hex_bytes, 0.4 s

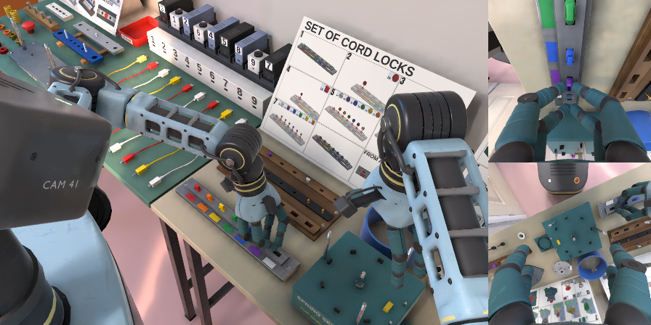R 187 542 355, 0 100 0, -40 0 92, 112, tips 19 -66 131, 19 66 131, -19 66 131, -19 -66 131. L 35 746 484, 24 94 -24, 70 0 71, 3, tips 19 9 131, 19 -10 131, -19 -5 130, -19 7 130. Base. Camera 791, -1 73 68, 100 2 0

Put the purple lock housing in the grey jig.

8008008008008008000008008008008008008008008008008008008008107F881B800800800EB88008D984B8006C98888006EA87F80091387D800800800
